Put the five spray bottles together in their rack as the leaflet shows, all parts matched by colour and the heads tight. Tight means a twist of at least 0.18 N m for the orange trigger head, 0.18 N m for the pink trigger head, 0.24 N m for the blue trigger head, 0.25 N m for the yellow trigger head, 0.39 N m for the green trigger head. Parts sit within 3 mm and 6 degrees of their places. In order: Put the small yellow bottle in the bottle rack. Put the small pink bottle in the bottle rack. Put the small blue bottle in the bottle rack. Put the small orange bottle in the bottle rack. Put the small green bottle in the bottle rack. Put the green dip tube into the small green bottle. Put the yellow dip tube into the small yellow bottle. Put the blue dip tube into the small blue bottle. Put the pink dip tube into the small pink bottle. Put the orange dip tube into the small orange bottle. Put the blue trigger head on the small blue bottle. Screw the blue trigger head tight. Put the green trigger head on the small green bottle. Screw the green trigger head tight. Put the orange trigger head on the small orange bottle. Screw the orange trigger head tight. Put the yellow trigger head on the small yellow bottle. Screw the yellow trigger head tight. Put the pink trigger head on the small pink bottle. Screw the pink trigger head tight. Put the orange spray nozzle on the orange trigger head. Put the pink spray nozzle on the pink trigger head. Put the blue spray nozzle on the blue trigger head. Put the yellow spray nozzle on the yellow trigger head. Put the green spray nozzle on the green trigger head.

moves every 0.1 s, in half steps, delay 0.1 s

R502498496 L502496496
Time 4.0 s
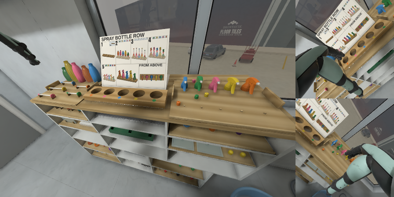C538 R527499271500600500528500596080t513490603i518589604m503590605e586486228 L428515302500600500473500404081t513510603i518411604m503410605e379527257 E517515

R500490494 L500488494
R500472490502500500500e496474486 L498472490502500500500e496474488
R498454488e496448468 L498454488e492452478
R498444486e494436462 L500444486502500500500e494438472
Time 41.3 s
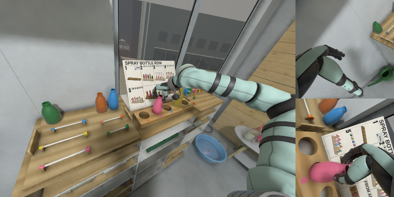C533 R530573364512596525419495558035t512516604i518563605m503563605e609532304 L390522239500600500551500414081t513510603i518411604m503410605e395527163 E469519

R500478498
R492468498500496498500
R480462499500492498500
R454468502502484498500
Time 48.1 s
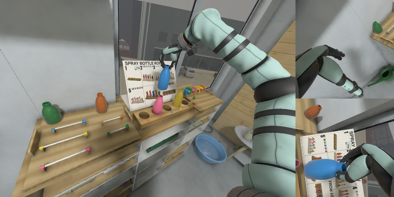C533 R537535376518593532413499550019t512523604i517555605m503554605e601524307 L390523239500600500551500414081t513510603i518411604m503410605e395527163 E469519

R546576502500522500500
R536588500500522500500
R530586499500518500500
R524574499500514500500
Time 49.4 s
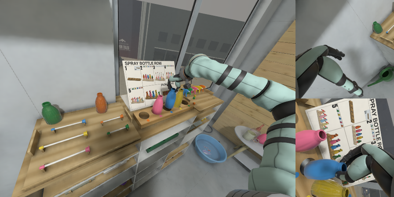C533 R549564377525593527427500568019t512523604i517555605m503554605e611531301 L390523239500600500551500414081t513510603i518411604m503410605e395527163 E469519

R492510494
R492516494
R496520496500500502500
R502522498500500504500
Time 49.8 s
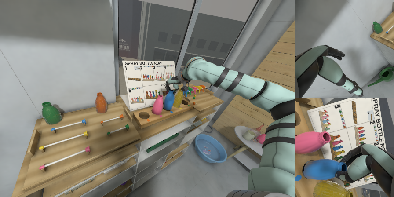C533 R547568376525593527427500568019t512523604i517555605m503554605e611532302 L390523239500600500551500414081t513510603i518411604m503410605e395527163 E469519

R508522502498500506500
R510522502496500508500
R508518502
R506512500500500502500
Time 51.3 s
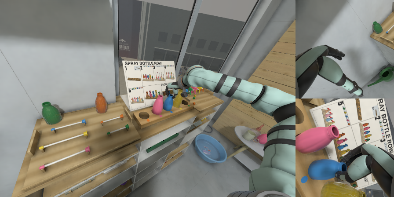C533 R549574377520595525427497568019t512523604i517555605m503554605e612533300 L390523239500600500551500414081t513510603i518411604m503410605e395527163 E469519

Rt501505499i500496499m500498500
Rt500501500i500499500m500499500
Rt500499500i500501500m500501500
Rt500499500i500502500m500502500
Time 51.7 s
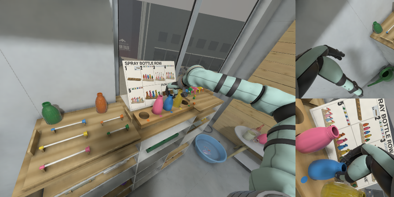C533 R549574377520595525427497568021t512521605i517555606m503554605e612533300 L390523239500600500551500414081t513510603i518411604m503410605e395527163 E469519

Rt500498500i500502500m500503500
Rt500497500i500503500m500503500
Rt500496500i500504500m500504500
Rt501498500m500504500
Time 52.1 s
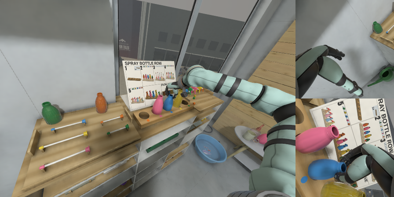C533 R549574377520595525427497568028t512518605i518559606m503558605e612533300 L390523239500600500551500414081t513510603i518411604m503410605e395527163 E469519

hold
hold
R500492498t500496500i500504500m501504500
R500484498t500495500i500505500m501505500
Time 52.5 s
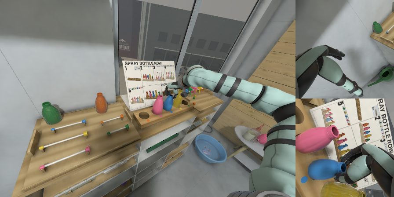C533 R549574377520595525427497568031t512518605i518561606m503561606e612533300 L390523239500600500551500414081t513510603i518411604m503410605e395527163 E469519

R494472496500498500500
R482458495500494500500
R460454492500488500500
R433456487502482498500
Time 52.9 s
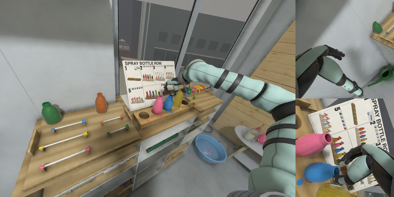C533 R545568376519595526425497566040t512513605i518566606m504566606e611532301 L390523239500600500551500414081t513510603i518411604m503410605e395527163 E469519

R415466484502478498500e459482534
R403478482502474500500
R399488480502474500500
R399496481502474498500
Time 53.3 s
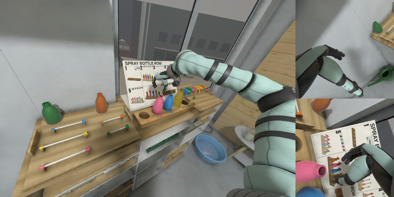C533 R523562371515594530413498549040t512513604i518566606m504566606e600528310 L390523239500600500551500414081t513510603i518411604m503410605e395527163 E469519

R399496482502472500500
R397498483500472500500
R397498481500474500500
R399498480502474500500e427492531
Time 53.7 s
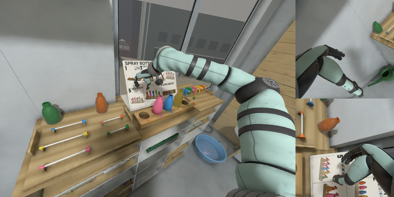C533 R500562366509594533405499530040t512513604i518566606m504566606e586527317 L390523239500600500551500414081t513510603i518411604m503410605e395527163 E469519

R399496483504474500500
R397496481502474500500
R399500480502474500500
R401502482502472500500
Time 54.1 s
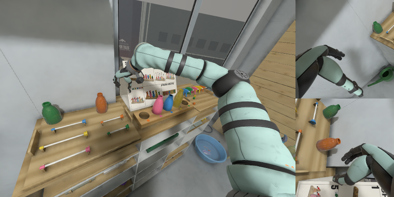C533 R477562362504593536401500510040t512513604i518566606m504566606e568527322 L390523239500600500551500414081t513510603i518411604m503410605e395527163 E469519

R405508484502474500500
R411520486502476502500
R429524487502480502500
R454518490502486502500
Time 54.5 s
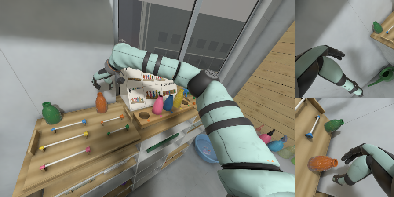C533 R458565358498593536400500493040t512513605i518566606m504566606e554530324 L390523239500600500551500414081t513510603i518411604m503410605e396527163 E469519

R476510495502490502500
R494504498
hold
R504496498
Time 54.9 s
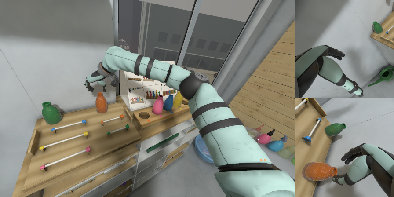C533 R453568357495593537401500487040t512513604i518566606m504566606e548533324 L391523239500600500551500414081t513510603i518411604m503410605e396527163 E469519

hold
R502502502e496498498
R502512506
R502522510
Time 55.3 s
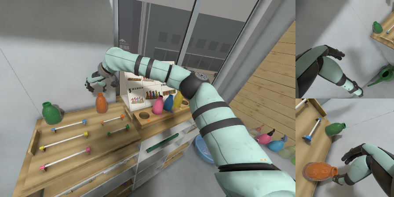C533 R453569358495593537401500487040t512513604i518566606m504566606e548533324 L390523239500600500551500414081t513510603i518411604m503410605e395527163 E469519

R505532514
R503532514500502500500t500503500i500498500m500499500
R502524510t501508499i500495499m500497499
R502510504t500503500i500498500m500499500
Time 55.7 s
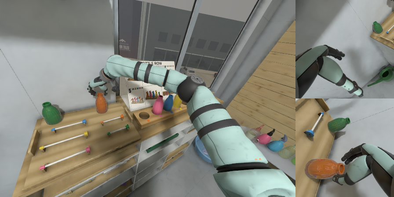C533 R453577361496593537401500488036t513516604i518564605m504565605e547537325 L390523239500600500551500414081t513510603i518411604m503410605e395527162 E469519

Rt500499500m500499500
Ri500501500
Rt500502500i500497500m500497500
Rt500504500i500494500m500495500
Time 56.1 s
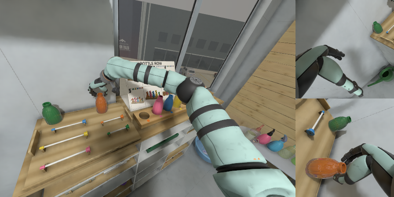C533 R453577361496593537401500488036t513515604i518563605m504564605e547537325 L390523239500600500551500414081t513510603i518411604m503410605e395527163 E469519

Rm500495500
Rt500504500i500494500m500495500
Rt500504500i500494500m500495500
Rt500504500i500494500m500495500
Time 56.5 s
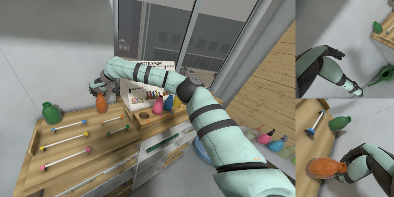C533 R453577361496593537401500488023t513520604i518556606m504557605e547537325 L390523239500600500551500414081t513510603i518411604m503410605e395527163 E469519

Rt500499500i500499500m500495500
Rm500495500
Rt500502500i500496499m499500500
Rt500508498i500494498m500500499
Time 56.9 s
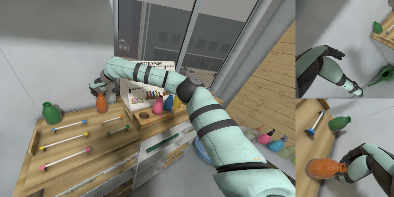C533 R453577361496593537401500488022t513519605i518555606m504553606e547537325 L390523239500600500551500414081t513510603i518411604m503410605e395527163 E469519

Rt501513498i500492498m500499499
Rt501514497i500492498m500497499
Rt501509498i500494498m500498499
R504484496m500497499
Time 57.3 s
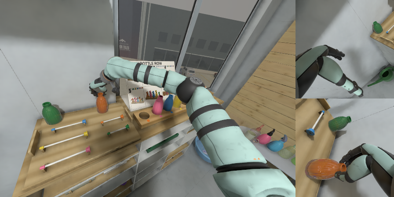C533 R453577361496593537401500488019t512522605i518553606m503554605e547537325 L390523239500600500551500414081t513510603i518411604m503410605e395527163 E469519

R506468496
R514452493500502500500
R526444489500506500500
R551454486500514500500
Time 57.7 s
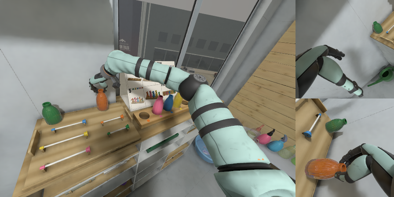C533 R456568360497593537400500491020t512521604i518553605m503554605e550533324 L390523239500600500551500414081t513510603i518411604m503410605e396527163 E469519

R577472485500522500500
R597486486500528500500t502510498i499493498
R607492485500530498500t502511497i499492498m500497499e589472478
R611494483500532498500t502512497
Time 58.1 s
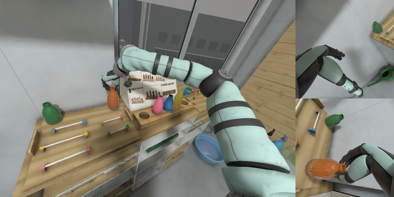C533 R475564357504592538401500510019t513521604i518553605m503554605e568526322 L390523239500600500551500414081t513510603i518411604m503410605e395527163 E469519

R609496483498534498500
R609496483498532498500
R607496483500532498500
R599500486500530498500
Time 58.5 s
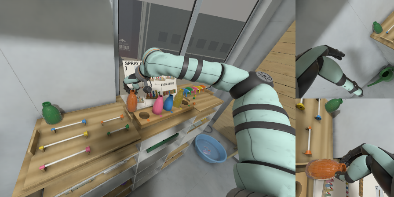C533 R500564355513592536406499534019t513522604i518553606m503554605e588525315 L390523239500600500551500414081t513510603i518411604m503410605e395527163 E469519

R585506486498526498500
R558510491498518498500
R528510495
R510506498498504500500t501510498
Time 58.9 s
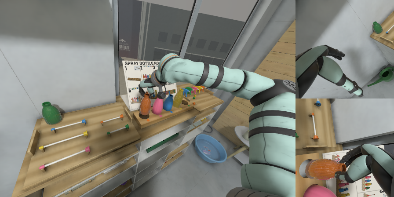C533 R513566354517593534411500546019t513522604i518553606m503554605e597526311 L390523239500600500551500414081t513510603i518411604m503410605e395527163 E469519

Rt501508498i499494498m500498499
R502498498500500498500
hold
hold
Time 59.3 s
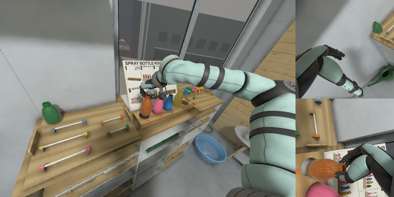C533 R513566354518593533412501547020t513521604i517553605m503554605e598526310 L390523239500600500551500414081t513510603i518411604m503410605e395527163 E469519

R500500496
R498504494
R496510492
R496516492500500502500
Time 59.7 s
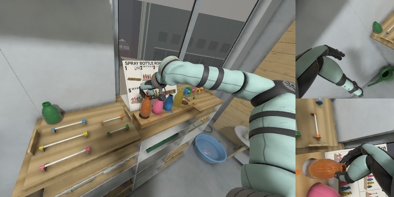C533 R513568353518593533412501547020t513521604i517553605m503554605e597526311 L390523239500600500551500414081t513510603i518411604m503410605e395527163 E469519

R498520494
R502524500498500502500
R504524502496500502500
R506522504496500502500
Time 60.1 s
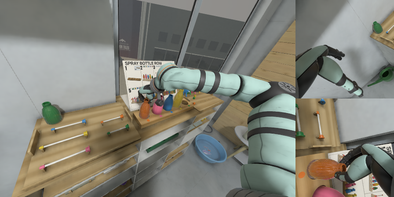C533 R512574353517593531412500547020t513521604i517553605m503554605e597528311 L390523239500600500551500414081t513510603i518411604m503410605e395527163 E469519

R504518502
R502510500498500502500
hold
hold
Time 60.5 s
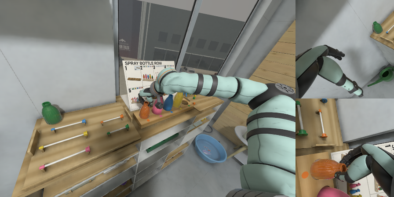C533 R512577353516594530412500547020t513521604i517553605m503554605e598529312 L390523239500600500551500414081t513510603i518411604m503410605e395527163 E469519

hold
Rt500504499i500497499m500499499
Rt500501500i500499500m500499500
Rt500499500i500501500m500501500
Rt500499500i500502500m500502500
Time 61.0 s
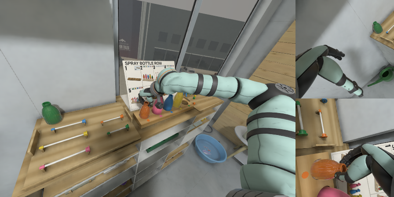C533 R512577353516594530412500547021t512520604i517554606m503554605e598529312 L390523239500600500551500414081t513510603i518411604m503410605e395527163 E469519

Rt500498500i500502500m500503500
Rt500497500i500503500m500503500
Ri500505500m500505500
R502498498t500499500i500505500
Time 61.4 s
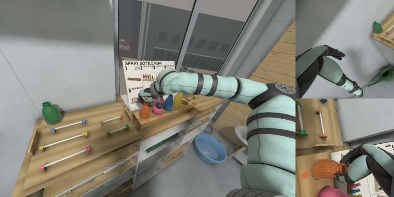C533 R512577353516594530412500547026t512518604i517556606m503557605e598529312 L390523239500600500551500414081t513510603i518411604m503410605e395527163 E469519

hold
hold
R502490498t500496500i500505500m500505500
R502478498
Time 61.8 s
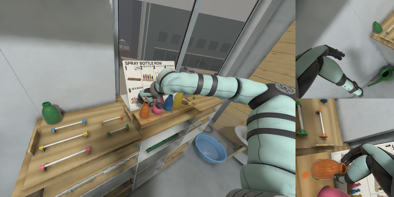C533 R512577353516594530412500547031t512517604i518561606m503561605e598529311 L390523239500600500551500414081t513510603i518411604m503410605e395527163 E469519

R490464496500498500500
R470454493500494500500
R443452489502490500500e457474518
R417458484502486500500
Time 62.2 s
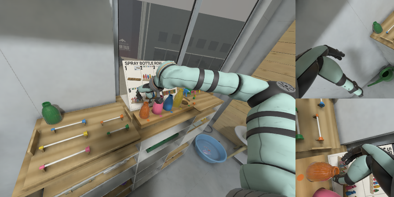C533 R509570353515594530411500545039t512513604i518566606m503565605e595527312 L390523239500600500551500414081t513510603i518411604m503410605e395527163 E469519

R403470482502484500500
R397486481502482500500
R395496481502482502500
R395498481502482502500
